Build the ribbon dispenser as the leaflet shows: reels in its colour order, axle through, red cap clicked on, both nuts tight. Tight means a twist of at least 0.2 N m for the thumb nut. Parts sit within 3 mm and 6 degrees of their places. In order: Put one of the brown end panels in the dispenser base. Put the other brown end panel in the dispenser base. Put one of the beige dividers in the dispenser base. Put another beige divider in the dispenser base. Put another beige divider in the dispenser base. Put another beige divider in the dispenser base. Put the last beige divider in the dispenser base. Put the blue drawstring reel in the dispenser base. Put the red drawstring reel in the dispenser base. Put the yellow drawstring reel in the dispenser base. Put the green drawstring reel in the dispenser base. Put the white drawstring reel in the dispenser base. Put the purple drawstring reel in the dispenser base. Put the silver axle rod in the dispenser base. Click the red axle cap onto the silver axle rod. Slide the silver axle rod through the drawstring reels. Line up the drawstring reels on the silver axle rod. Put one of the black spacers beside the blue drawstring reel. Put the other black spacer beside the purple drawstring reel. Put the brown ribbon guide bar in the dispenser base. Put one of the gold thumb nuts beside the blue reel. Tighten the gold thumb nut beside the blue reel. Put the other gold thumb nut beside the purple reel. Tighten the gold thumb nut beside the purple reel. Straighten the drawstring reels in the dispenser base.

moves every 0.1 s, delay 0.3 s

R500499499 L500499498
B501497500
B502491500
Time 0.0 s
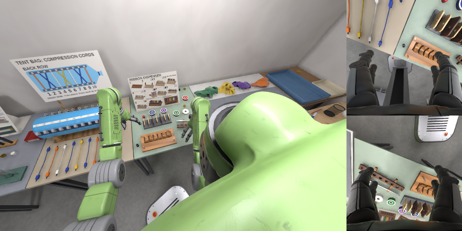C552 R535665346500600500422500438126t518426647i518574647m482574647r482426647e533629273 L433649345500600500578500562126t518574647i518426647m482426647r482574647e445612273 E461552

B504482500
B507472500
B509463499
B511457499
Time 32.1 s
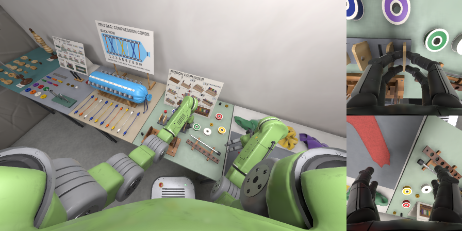C557 R598664302500600500400500501126t518426647i518574647m482574647r482426647e551628247 L525690353500600499593500462002t518509645i518491645m482491645r482508645e481625289 E500557

L499482497
L498477496
L497472496
L496469494
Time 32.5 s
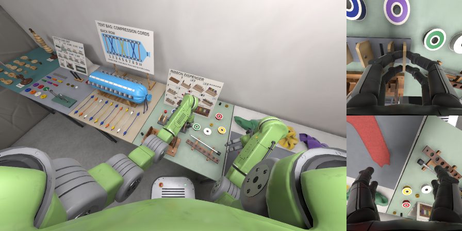C557 R598664302500600500400500501126t518426647i518574647m482574647r482426647e551628247 L525685353500600500593500462002t518509645i518491645m482491645r482508645e481624289 E500557

L491472490
L485479485
L477488478
L471495472499501500500
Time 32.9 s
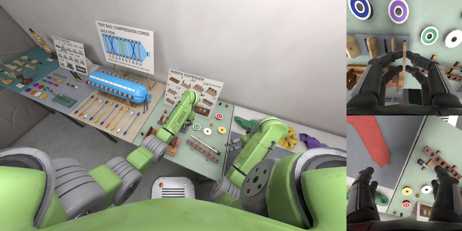C557 R598664302500600500400500501126t518426647i518574647m482574647r482426647e551628247 L524673351500600500593500462002t518509645i518492645m482491645r482508645e480623287 E500557

L468499469
L467500468499501501500
L468501469499501501500
L470502471499501501500
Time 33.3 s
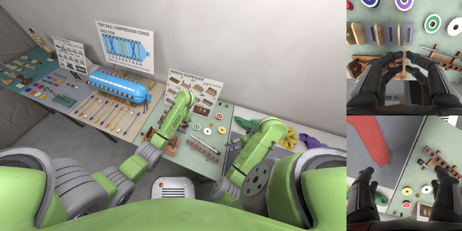C557 R598664302500600500400500501126t518426647i518574647m482574647r482426647e551628247 L514669341501600500592499462002t518509645i518492645m482491645r482508645e471627277 E500557

L476506476
L483511482
L491517490
L496520495
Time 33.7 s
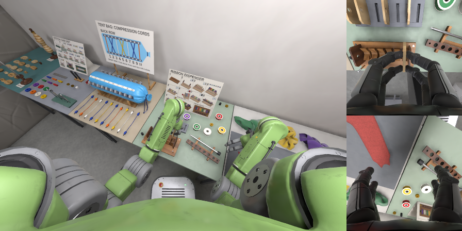C557 R598664302500600500400500501126t518426647i518574647m482574647r482426647e552628247 L501669329501600500592499461002t518509645i518492645m482491644r482508645e463630265 E500557

L498521497
L499519497
L499514497
L498509497
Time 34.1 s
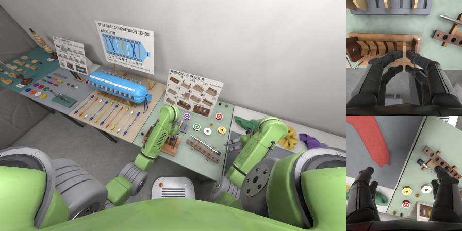C557 R598664302500600500400500501126t518426647i518574647m482574647r482426647e552628247 L498677325500600499592500461002t518509645i518492645m482491644r482508645e460634261 E500557

L499504498
L499501499501501500500
hold
hold
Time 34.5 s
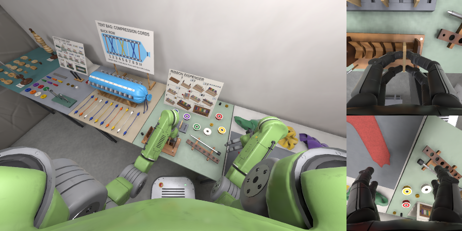C557 R598664302500600500400500501126t518426647i518574647m482574647r482426647e552628247 L498682325500600499592500461002t518509645i518492645m482491644r482508645e460636260 E500557

L500503499500499500500
L500506498
L500507498
L500506499
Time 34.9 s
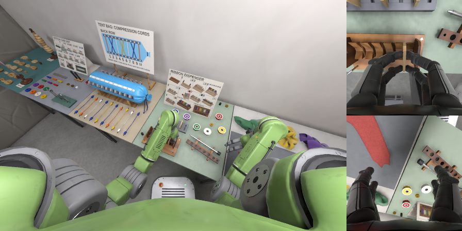C557 R598664302500600500400500501126t518426647i518574647m482574647r482426647e552628247 L498682325500600500592500460002t518509645i518492645m482491644r482508645e460636260 E500557

L499505499500499499500
L499503499
L499503498
L499503498
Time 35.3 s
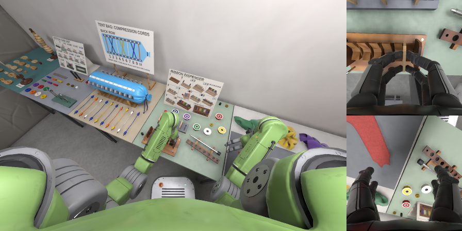C557 R598664302500600500400500501126t518426647i518574647m482574647r482426647e552628247 L498686324500600500592500461002t518509645i518492645m482491644r482508645e459637259 E500557

L500502499
L500502499
L499503499
L499503499
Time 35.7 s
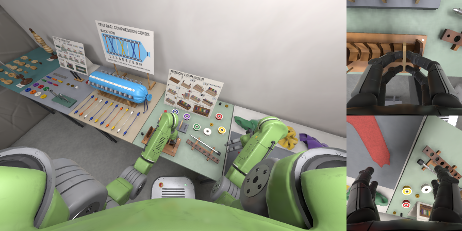C557 R598664302500600500400500501126t518426647i518574647m482574647r482426647e552628247 L498687324501600499592499461002t518509645i518492645m482491644r482508645e459637259 E500557

hold
hold
hold
Lt500496498i500506498m500506498r500494497
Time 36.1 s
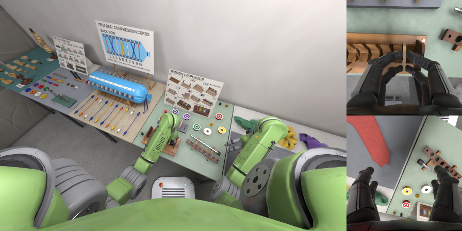C557 R598664302500600500400500501126t518426647i518574647m482574647r482426647e552628247 L498688324501600499592499461002t518509645i518492645m482491644r482508645e459637259 E500557

Lt500501500i500501500m500501500r500499500
Li500499500m500499500r500501500
Lt500501500
hold
hold
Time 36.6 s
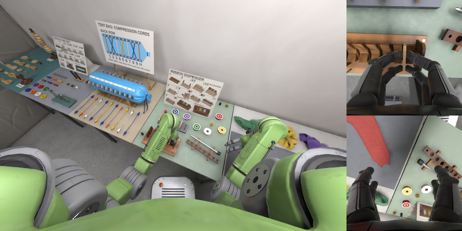C557 R598664302500600500400500501126t518426647i518574647m482574647r482426647e552628247 L498688324501600499592499461003t518510646i518491645m482491645r482509645e459637259 E500557

L499499499t500501500i500498500m500499500r500501500
L499498500m500498500r500502500
L498498500
Lt500502500
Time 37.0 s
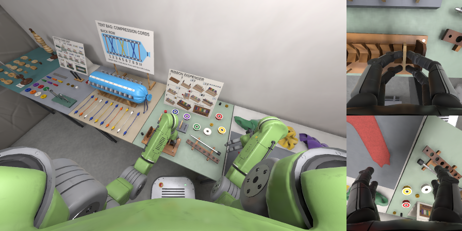C557 R598664302500600500400500501126t518426647i518574647m482574647r482426647e552628247 L498688324501600499592499461006t518511646i518490645m482489645r482510645e459637259 E500557

Li500498501m500498501r500502501
Lt500503500i500498501m500498501r500503501
Lt500502501i500497501m500498501
Li500498501m500498501
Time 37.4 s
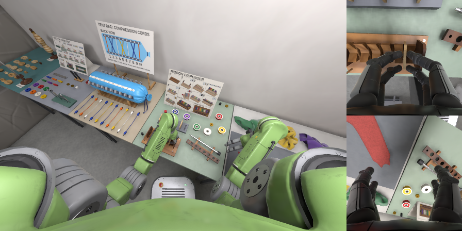C557 R598664302500600500400500501126t518426647i518574647m482574647r482426647e552628247 L497688325501600499592499461009t518513646i518488645m482488645r482512645e459637259 E500557

hold
L500498499
L500494499
L499490499
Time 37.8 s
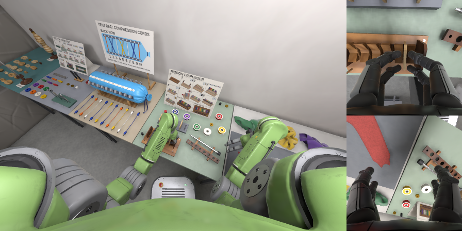C557 R598664302500600500400500501126t518426647i518574647m482574647r482426647e552628247 L497688325501600499592499461014t518515647i518486646m482486646r482514646e459637259 E500557

L500486500500501501500
L501484502
L505485509
L509488516
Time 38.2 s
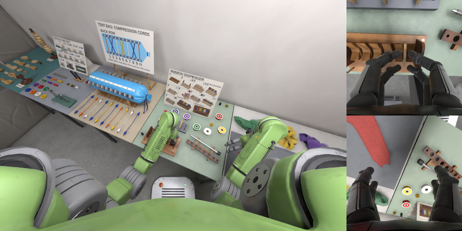C557 R598664302500600500400500501126t518426647i518574647m482574647r482426647e552628247 L497684325500600500592500461014t518515647i518485647m482485646r482515646e459636259 E500557

L515493524
L519496530501500500500t500501500i500499500m500499500r500501500
L522497533
L523498534501499500500
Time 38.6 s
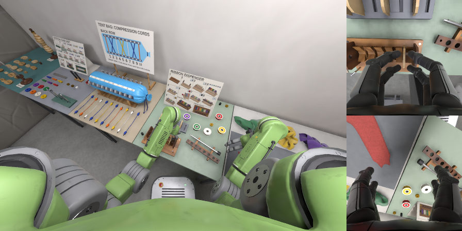C557 R599664302500600500400500501126t518426647i518574647m482574647r482426647e552628247 L502679332499600499592500461014t518515647i518485647m482485646r482515646e464633267 E500557

L522499534
L520500532501499499500
L517502527
L513506520
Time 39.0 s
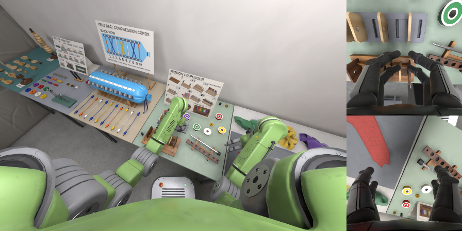C557 R598664302500600500400500501126t518426647i518574647m482574647r482426647e551628247 L510679344499600500592501461016t518516647i518484647m482484647r482515646e471630278 E500557

L507511511
L502514505
L499515501
L498514499
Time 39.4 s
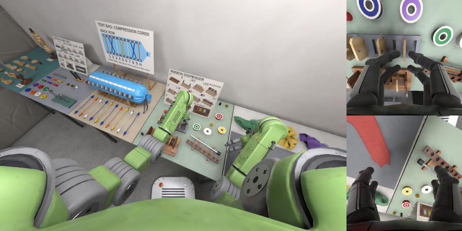C557 R598664301500600500400500501126t518426647i518574647m482574647r482426647e551628246 L517682355499600499592501462016t518516647i518484647m482484647r482515646e478624290 E500557

L499511498
L499507499
L499503499
hold
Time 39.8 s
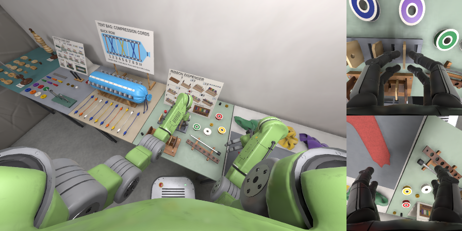C557 R598664302500600500400500501126t518426647i518574647m482574647r482426647e551628247 L517688356499600500592501462016t518516647i518484647m482484647r482515646e478625290 E500557

hold
hold
L499500499t500499500i500501500m500501500
L499500499500499500500t500495498i500506498m500506498r500495498
L499500499t500497500i500502500m500502500r500499500
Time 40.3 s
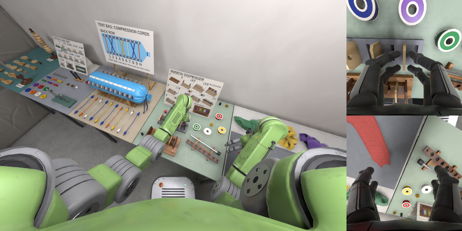C557 R598664302500600500400500501126t518426647i518574647m482574647r482426647e551628247 L517689356500600500592500462016t518516647i518484647m482484647r482515646e478625290 E500557

Lt500495500i500504500m500504500r500496500
Li500503501m500503501r500498501
Lt500496500i500504500r500497500
Lt500495500i500505500m500504500r500496500
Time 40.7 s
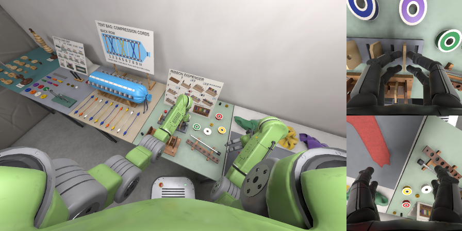C557 R598664302500600500400500501126t518426647i518574647m482574647r482426647e551628247 L517689356499600500593501463010t518513646i518487646m482487646r482513646e478625290 E500557

Lt500499500i500505500m500505500r500496500
Lt500501500i500500499m500501500
Lt500496498i500505498m500504498r500497499
Lt500490496i500510495m500510495r500491496
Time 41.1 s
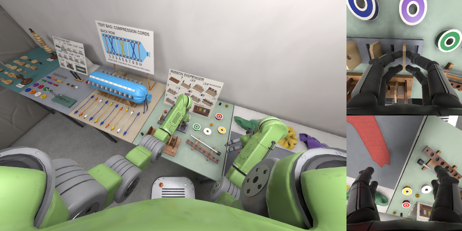C557 R598664302500600500400500501126t518426647i518574647m482574647r482426647e551628247 L517689356500600500593501463003t518509647i518490647m482490647r482510646e478625290 E500557

Lt500487494i500516493m500516492r500486493
Lt500487494i500517492m500517492r500485492
L499497500
L499493500r500486493
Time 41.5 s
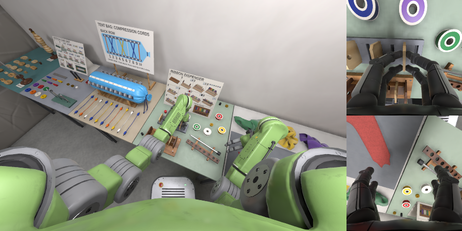C557 R598664302500600500400500501126t518426647i518574647m482574647r482426647e551628247 L517689356499600500593501463002t518508647i518491647m482491646r482509646e478625290 E500557

L499490499
L499488498
L499482497
L498476496
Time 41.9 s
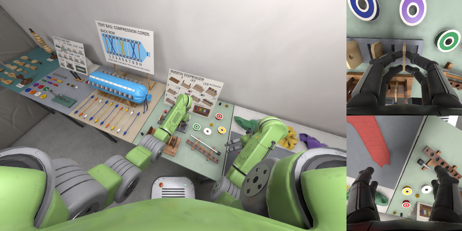C557 R598664302500600500400500501126t518426647i518574647m482574647r482426647e551628247 L517687356500600500593501463001t518508646i518491646m482492646r482508645e478625290 E500557

L497472495
L496471494
L491475489
L484480483
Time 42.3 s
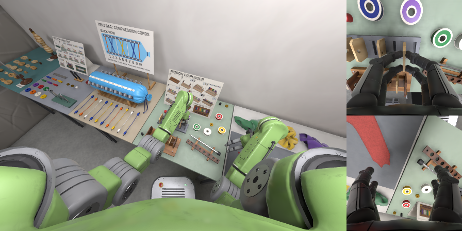C557 R598664302500600500400500501126t518426647i518574647m482574647r482426647e551628247 L517679355500600500593500463001t518508646i518491646m482492646r482509646e477624289 E500557

L477488478499501500500
L472495474
L468499470499501501500
L467500469
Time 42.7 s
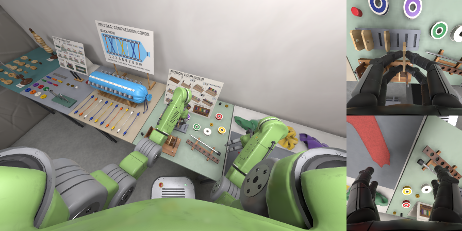C557 R598664302500600500400500501126t518426647i518574647m482574647r482426647e551628247 L511669349500600501593500462001t518508646i518491646m482492646r482509646e473625283 E500557

L469501469499501501500
L471502471
L477506477
L484511483
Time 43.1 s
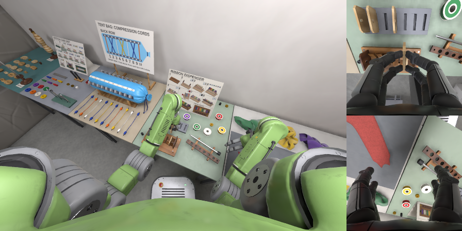C557 R598664302500600500400500501126t518426647i518574647m482574647r482426647e552628247 L498669336500600501592500461001t518508646i518491646m482492646r482509646e464628270 E500557

L490516490
L495520495
L498521497
L499519498
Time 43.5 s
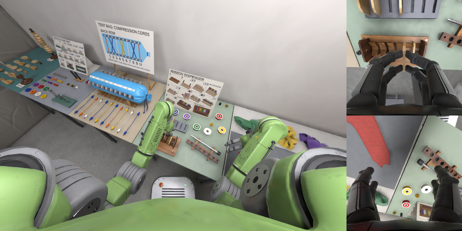C557 R599664302500600500400500501126t518426647i518574647m482574647r482426647e552628247 L491673329500600500592500461001t518508646i518491646m482492646r482509646e459631262 E500557

L499514498
L499509497
Le497487494
hold
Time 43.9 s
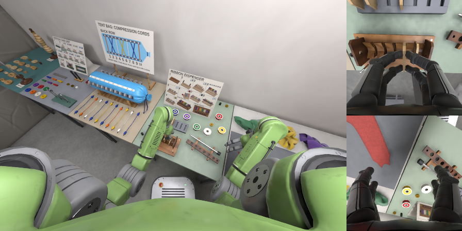C557 R598664302500600500400500501126t518426647i518574647m482574647r482426647e552628247 L490681329499600499592501461001t518508646i518491646m482492646r482509646e458634260 E500557

L499500499
Le498490497
Le499491498
hold
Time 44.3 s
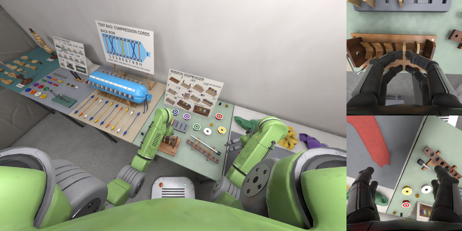C557 R598664302500600500400500501126t518426647i518574647m482574647r482426647e552628247 L490682328499600500592501461001t518508646i518491646m482492646r482509646e458634260 E500557

hold
L500503498501501499500
L500506498501502499500
L499507498500502500500
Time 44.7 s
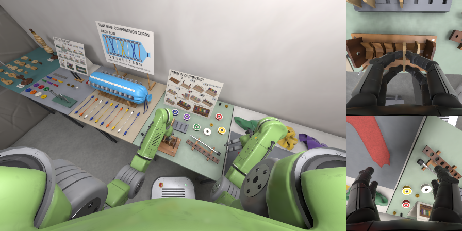C557 R598665302500600500400500501126t518426647i518574647m482574647r482426647e552629247 L490683328499600500592501461001t518508646i518491646m482492646r482509646e458632259 E500557

L499506498
L499505498
L499503499
L499502499
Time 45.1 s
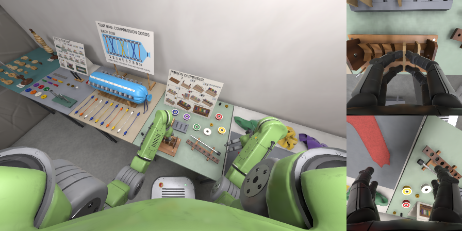C557 R598665302500600500400500501126t518426647i518574647m482574647r482426647e552629247 L490686328500600500591500459001t518508646i518491646m482492646r482509646e458633259 E500557

L499503499
L499503499
L500503499
L500503498
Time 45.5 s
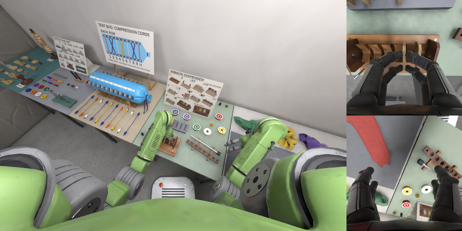C557 R598665302500600500400500501126t518426647i518574647m482574647r482426647e552629247 L490688328500600500591500459001t518508646i518491646m482492646r482509646e457634258 E500557

L500503499
hold
hold
hold
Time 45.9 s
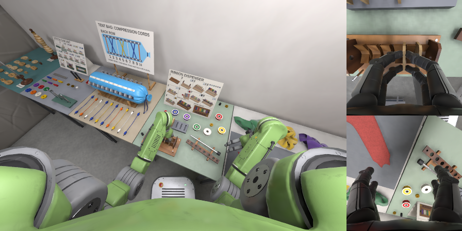C557 R598665302500600500400500501126t518426647i518574647m482574647r482426647e552629247 L490689328500600500591500459001t518508646i518491646m482492646r482509646e457634258 E500557

Lt500494498i500509496m500508497r500493497
Lt500500501i500501500m500501500r500499500
Lt500501500i500499500m500499500r500501500
Lt500501499i500498500m500498500r500501500
Lt500502499i500498500m500498500r500502500
